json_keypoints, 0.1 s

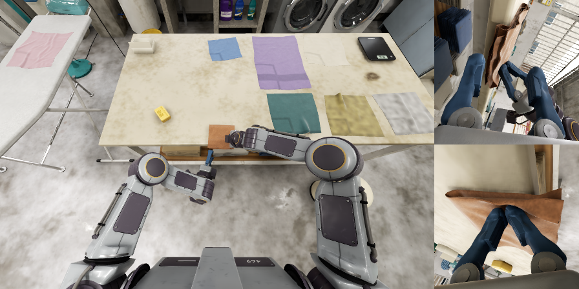R 498 -63 838, 43 22 -88, -90 4 -43, 0. L 407 31 840, 95 -24 -21, 21 -1 98, 46. Base. Head 0 69. Camera 216 0 1482, 36 0 -93, 0 -100 0
{"right": {"points": [447.1, -89.7, 943.4, 507.4, -63.5, 842.5, 489.4, -62.7, 833.9]}, "left": {"points": [292.6, 59.0, 865.3, 413.6, 30.6, 872.9, 399.6, 31.0, 808.0]}, "base": [0.0, 0.0, 0.000], "head": [0.002, 1.200]}

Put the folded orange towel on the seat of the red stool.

{"right": {"points": [446.5, -89.7, 941.4, 506.6, -63.5, 840.4, 488.4, -62.7, 831.8]}, "left": {"points": [298.0, 60.1, 834.6, 416.8, 31.6, 858.9, 411.9, 32.0, 792.7]}, "base": [0.1, 0.0, 0.000]}
